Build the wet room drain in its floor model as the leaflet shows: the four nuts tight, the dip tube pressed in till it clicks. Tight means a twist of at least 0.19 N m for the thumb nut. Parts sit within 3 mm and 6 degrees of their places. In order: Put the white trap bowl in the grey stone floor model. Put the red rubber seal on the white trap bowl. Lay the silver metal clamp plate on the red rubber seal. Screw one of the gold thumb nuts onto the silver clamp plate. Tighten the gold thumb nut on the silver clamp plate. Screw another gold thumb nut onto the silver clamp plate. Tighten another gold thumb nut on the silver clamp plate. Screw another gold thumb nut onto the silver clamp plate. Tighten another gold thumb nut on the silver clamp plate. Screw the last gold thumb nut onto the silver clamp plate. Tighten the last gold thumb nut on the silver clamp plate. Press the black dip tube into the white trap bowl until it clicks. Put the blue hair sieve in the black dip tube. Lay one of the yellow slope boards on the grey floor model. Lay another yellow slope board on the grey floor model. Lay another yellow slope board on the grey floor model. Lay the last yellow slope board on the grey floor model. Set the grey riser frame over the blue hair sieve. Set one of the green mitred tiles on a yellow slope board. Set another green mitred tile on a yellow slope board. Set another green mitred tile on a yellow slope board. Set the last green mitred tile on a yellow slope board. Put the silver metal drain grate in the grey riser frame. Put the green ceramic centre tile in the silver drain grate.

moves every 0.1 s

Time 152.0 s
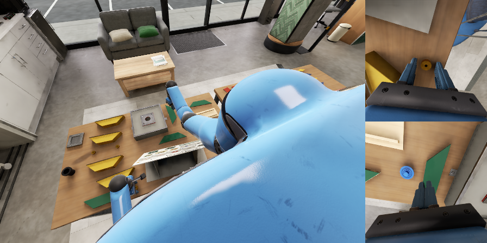C557 R482697407500600500425500434004e511633333 L429713265500600500534500406044e457654190

L500509499500500500500
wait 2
L500504500500500500460
L500504500500500500460
L500503500500500500460
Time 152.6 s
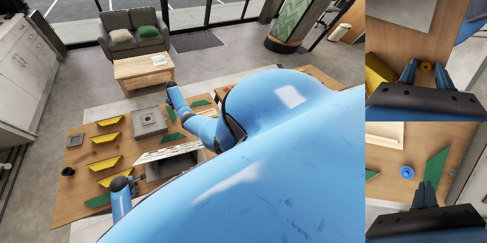C557 R482697407500600500425500434004e511633333 L429714265500600500533500406044e457654190

hold
L500504500500500500470
hold
L500497500
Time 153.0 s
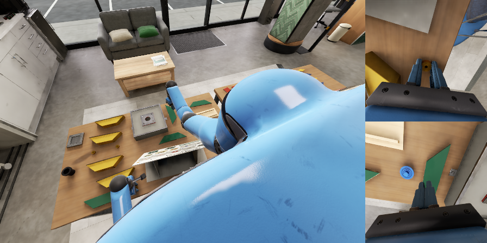C557 R482697407500600500425500434004e511633333 L429714265500600500533500406022e457654190

L500485500
L500479500
L500483499
L500490499
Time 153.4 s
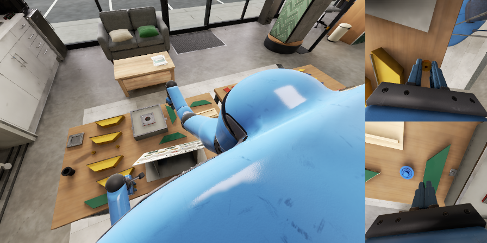C557 R482697407500600500425500434004e511633333 L429705265500600500533500406022e457654190

hold
L500503500
hold
hold
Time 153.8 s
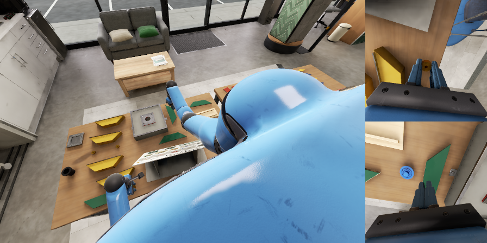C557 R482697407500600500425500434004e511633333 L429704265500600500533500406022e457654190

L487501499
L471499498500499500500
L457497500500495500500
L448495504500492501500
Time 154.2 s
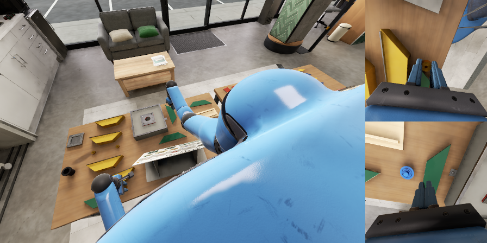C557 R482697407500600500425500434004e511633333 L414701265501600500538500408022e457655196

L444494512500487501500
L446494519499482501500
L450494528499476501500
L455494536500471500500
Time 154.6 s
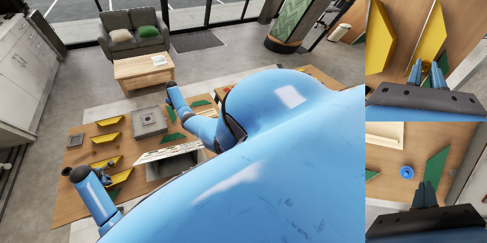C557 R482697407500600500425500434004e511633333 L392697275500600499565499424022e445655213

L459493540501468500500
L462493542500467501500
L463494543500467501500
L463494544501467501500
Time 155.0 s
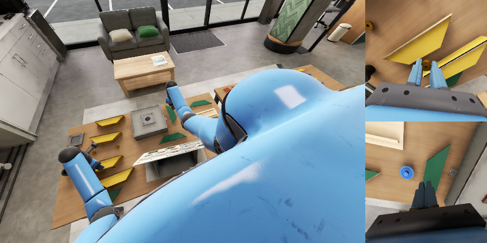C557 R482697407500600500425500434004e511633333 L374693293500600499594499465022e428649232

L464494542501468501500
L467495539501471500500
L472496532501476500500
L478497526500480501500
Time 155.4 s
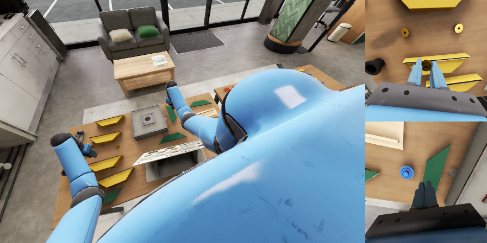C557 R482697407500600500425500434004e511633333 L360690309501600500600499506022e414636248

L485499518500486501500
L492500510501492500500
L496502504501496500500
hold
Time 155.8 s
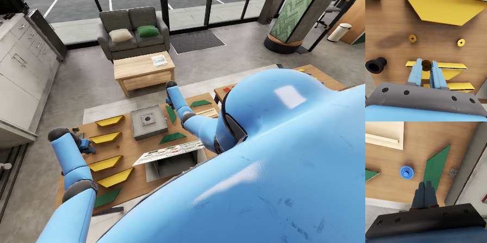C557 R482697407500600500425500434004e511633333 L357688313501600500598499518022e410630253

hold
hold
hold
L501504501
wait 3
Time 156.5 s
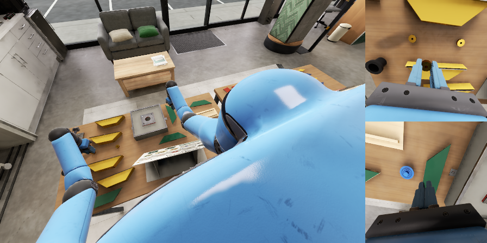C557 R482697407500600500425500434004e511633333 L357689314500600500598500517022e410630253

B499498496
B498492484
B496484468
B495477454
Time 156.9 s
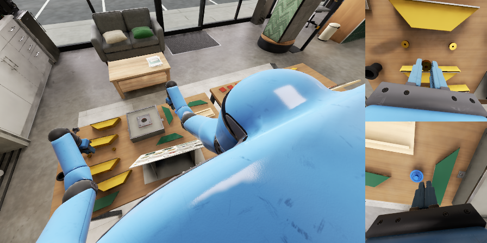C557 R483696408501600500425501434004e513633334 L358689314501600501598499518022e412630255

B493471443
R504506502 B492468437
B491468434
B491470437
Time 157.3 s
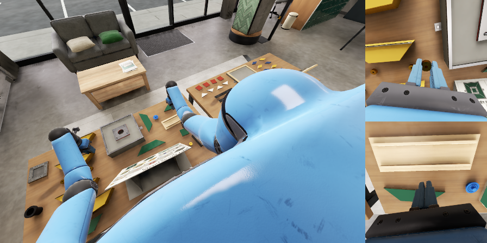C557 R482697407500600500425500434004e515633332 L357689313500600500598500517022e412630256

B492473445
B495479456
B497486471
B499494487
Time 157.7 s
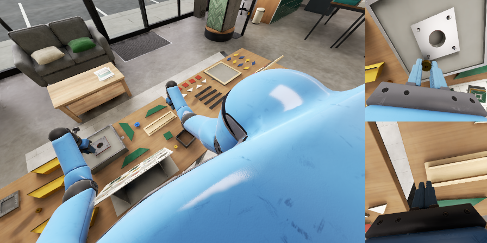C557 R481697407499600500425500434004e511633333 L356688313500600500598500517022e409630254

hold
hold
hold
hold
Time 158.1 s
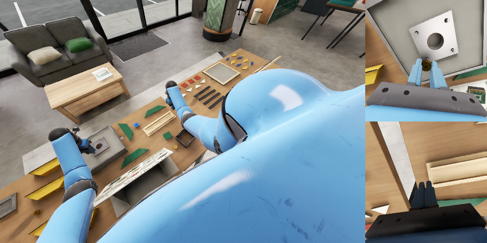C557 R482697408500600500425500434004e512633333 L357689314501600500598499518022e411630254

R503504501500500500500
hold
hold
hold
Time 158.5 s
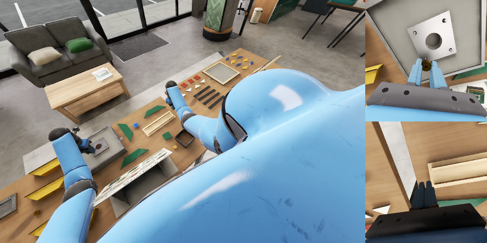C557 R482697407500600500425500434004e510633332 L357688313500600500598500517022e409630253

hold
R500501499 L499507499
R501501500 L500512499
L501513499
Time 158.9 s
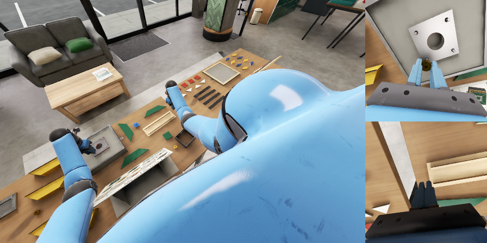C557 R482696407500600500425500434004e511633333 L357690314501600500598499517022e410630253

L500510499
L499507499
hold
L500504500
